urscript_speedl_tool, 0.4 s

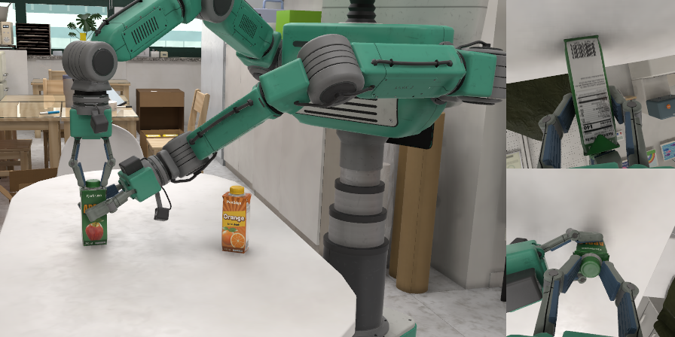R -289 277 1118, 0 100 0, -98 0 -20, 27. L -297 336 1115, -78 42 -45, 50 0 -87, 38. Base. Camera 401, 1 22 98, 100 -3 0

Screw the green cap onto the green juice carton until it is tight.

speedl(in_tool([0.001, -0.002, 0.000, 0.00, 0.00, -0.03]), a=5) # right
rq_move(255) # right
speedl(in_tool([0.000, 0.000, 0.000, 0.00, 0.00, 0.00]), a=5) # left
rq_move(186) # left
set_base([0.000, 0.000, 0.000])
